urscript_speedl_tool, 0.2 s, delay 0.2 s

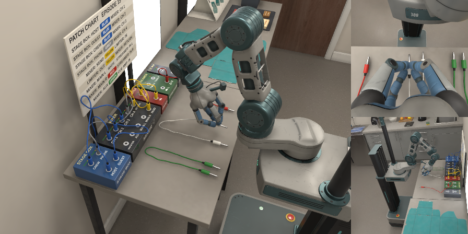R 172 834 871, 53 83 -19, -79 40 -47, 9, tips 0 -10 157, 9 0 157, 0 18 156, -19 0 156. Base. Camera 1758, 1 68 73, 100 -2 0

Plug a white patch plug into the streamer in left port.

speedl(in_tool([-0.111, -0.024, -0.117, -0.39, -0.38, 0.00]), a=5)
rq_move(255)
set_thumb([0.000, 0.000, 0.000])
set_index([0.000, 0.000, 0.000])
set_middle([0.000, 0.000, 0.000])
set_ring([0.000, 0.000, 0.000])
set_base([0.000, 0.000, 0.00])
